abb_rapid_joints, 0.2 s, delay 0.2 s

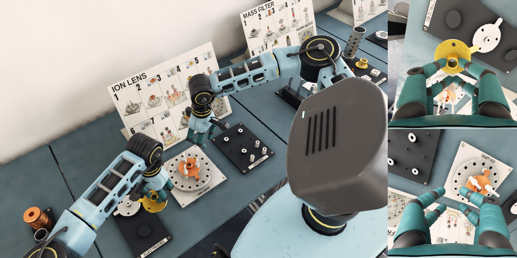R joints 106 23 -113 91 -75 73 130, 490 -69 130, 1 0 -100, -39 92 0, 23, tips 18 -20 131, 19 20 131, -19 20 131, -19 -20 131. L joints 78 47 -84 115 -98 91 94, 419 147 110, 0 0 -100, 90 45 0, 16, tips 19 16 131, 19 -16 131, -19 -5 127, -19 8 127. Torso joints 730. Base. Camera 11 264 892, 54 -34 -77, -57 -82 -4
T_ROB_R: MoveAbsJ [106.3,22.9,-113.3,91.2,-75.5,72.9,129.9], vmax, fine, tool0;
T_ROB_R: g_MoveTo 23.4;
T_ROB_R: Set_thumb [18.5,-19.8,130.8];
T_ROB_R: Set_index [18.6,19.8,130.8];
T_ROB_R: Set_middle [-18.6,19.9,131.0];
T_ROB_R: Set_ring [-18.6,-19.7,130.7];
T_ROB_L: MoveAbsJ [78.3,47.0,-83.8,115.1,-98.3,91.2,94.1], vmax, fine, tool0;
T_ROB_L: g_MoveTo 16.4;
T_ROB_L: Set_thumb [18.9,16.4,130.5];
T_ROB_L: Set_index [18.6,-16.2,130.8];
T_ROB_L: Set_middle [-18.6,-4.9,126.9];
T_ROB_L: Set_ring [-18.6,7.5,127.3];
Set_torso [730.5];
Set_base [0.0,0.0,0.0];

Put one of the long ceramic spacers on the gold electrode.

T_ROB_R: MoveAbsJ [108.3,46.6,-120.2,108.8,-83.2,70.2,116.3], vmax, fine, tool0;
T_ROB_R: g_MoveTo 23.3;
T_ROB_R: Set_thumb [18.4,-19.8,130.7];
T_ROB_R: Set_index [18.6,19.5,130.8];
T_ROB_R: Set_middle [-18.6,19.2,130.7];
T_ROB_R: Set_ring [-18.6,-19.9,130.7];
T_ROB_L: MoveAbsJ [83.4,36.6,-84.1,110.8,-94.3,93.5,52.7], vmax, fine, tool0;
T_ROB_L: g_MoveTo 1.6;
T_ROB_L: Set_thumb [18.8,6.1,126.3];
T_ROB_L: Set_index [18.6,0.7,124.2];
T_ROB_L: Set_middle [-18.6,0.7,123.8];
T_ROB_L: Set_ring [-18.6,1.8,124.5];
Set_base [-0.1,-0.1,0.0];
